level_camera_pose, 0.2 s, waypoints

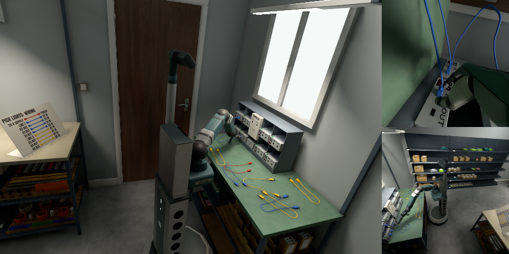R 539 841 1741, 83 49 28, -29 -6 95, 15, tips 15 25 125, 15 68 125, 6 44 70. Base. Camera 918, 4 41 91, 100 -10 0
R635710685583549528471494595015t500500500i500500500m500500500 B500500500

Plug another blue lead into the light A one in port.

R631707684582549529470494595015i500499500m500500502
